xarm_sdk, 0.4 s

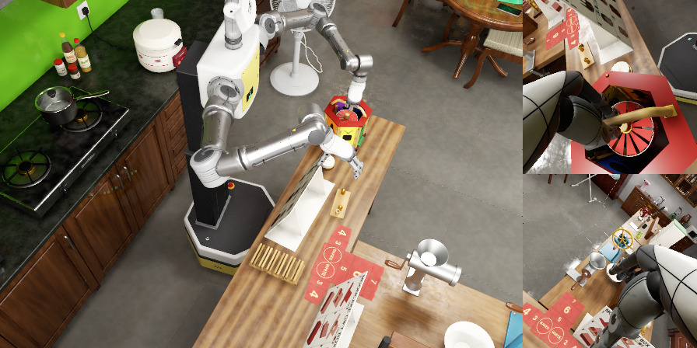R 559 -400 643, 0 0 -100, 100 0 0, 104, tips 9 -10 133, 25 112 135, 6 113 135, -11 113 131. L 516 316 228, -3 29 -96, -8 95 29, 0, tips 18 -44 134, 26 -55 135, 6 -52 134, -11 -47 60. Base. Camera 603 -1410 1898, -17 57 -80, 95 30 1
right.set_servo_cartesian([558.9, -399.5, 642.7, -179.8, 0.1, 90.0])
right.set_gripper_position(850)
right.move_thumb(8.8, -9.9, 133.1)
right.move_index(24.9, 112.3, 134.9)
right.move_middle(6.5, 112.6, 135.3)
right.move_ring(-11.4, 113.1, 131.3)
left.set_servo_cartesian([516.0, 316.3, 228.0, 163.3, -0.6, -175.3])
left.set_gripper_position(0)
left.move_thumb(17.6, -44.4, 133.6)
left.move_index(25.9, -55.2, 135.2)
left.move_middle(6.2, -52.4, 134.1)
left.move_ring(-10.7, -46.8, 60.4)
base.move(0.0, 0.0, 0.0)

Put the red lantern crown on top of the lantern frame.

right.set_servo_cartesian([558.8, -399.5, 642.7, -179.8, 0.0, 90.0])
right.move_index(24.9, 112.2, 134.9)
right.move_middle(6.5, 112.5, 135.3)
right.move_ring(-11.4, 113.0, 131.4)
left.set_servo_cartesian([515.9, 315.7, 219.3, 163.2, -0.2, -175.8])
left.move_thumb(17.5, -51.3, 131.0)
left.move_index(24.5, -50.4, 133.4)
left.move_middle(6.7, -50.0, 133.2)
left.move_ring(-10.7, -46.1, 60.8)
